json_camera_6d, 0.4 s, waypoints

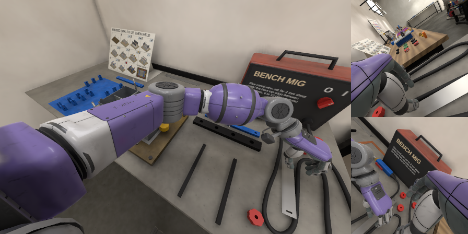R 415 38 212, 0 70 71, 25 -69 68, 63, tips 15 7 124, 23 86 126, 6 86 125, -10 40 66. L 387 158 371, 24 80 55, -81 -15 56, 25, tips 15 -27 124, 21 -67 125, 4 -67 125, -12 -68 122. Base. Camera 433, 0 -70 -71
{"right": {"position": [0.415, 0.038, 0.212], "rotation": [-0.969, -0.175, 0.173, 0.246, -0.688, 0.683], "gripper": 0.063, "thumb": [0.015, 0.007, 0.124], "index": [0.023, 0.086, 0.126], "middle": [0.006, 0.086, 0.125], "ring": [-0.010, 0.040, 0.066]}, "left": {"position": [0.387, 0.158, 0.371], "rotation": [-0.533, 0.583, -0.613, -0.812, -0.149, 0.564], "gripper": 0.025, "thumb": [0.015, -0.027, 0.124], "index": [0.021, -0.067, 0.125], "middle": [0.004, -0.067, 0.125], "ring": [-0.012, -0.068, 0.122]}, "base": [0.000, 0.000, 0.000]}

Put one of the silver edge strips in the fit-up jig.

{"right": {"position": [0.415, 0.038, 0.212], "rotation": [-0.969, -0.175, 0.173, 0.246, -0.688, 0.683], "gripper": 0.063, "thumb": [0.015, 0.007, 0.124], "index": [0.023, 0.086, 0.126], "middle": [0.006, 0.086, 0.125], "ring": [-0.010, 0.040, 0.066]}, "left": {"position": [0.382, 0.183, 0.394], "rotation": [-0.532, 0.585, -0.613, -0.814, -0.154, 0.560], "gripper": 0.026, "thumb": [0.015, -0.027, 0.124], "index": [0.021, -0.067, 0.125], "middle": [0.004, -0.067, 0.125], "ring": [-0.012, -0.067, 0.122]}, "base": [0.000, 0.000, 0.000]}
